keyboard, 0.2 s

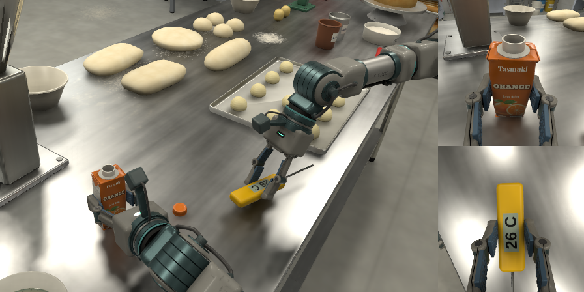R 137 519 634, -35 90 -27, -62 0 79, 35. L -132 503 547, -60 21 77, 79 0 61, 46. Camera 558, 6 57 82, 99 -11 0

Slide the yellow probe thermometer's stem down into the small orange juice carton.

R> a11 r30 s3 k3 q1 j3 x11 L> x8
